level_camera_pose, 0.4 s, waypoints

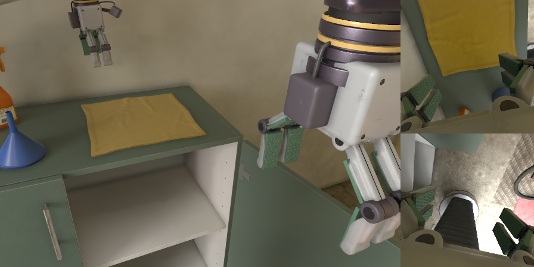R 124 206 236, 0 100 0, 41 0 -91, 112. L -281 263 851, 5 100 3, 48 0 -88, 112. Camera 1306, 2 50 86, 100 -4 0
R531551309500600500541500409112 L430566463505600503548500412112

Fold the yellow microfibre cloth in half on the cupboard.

L414586475499600499540500408112
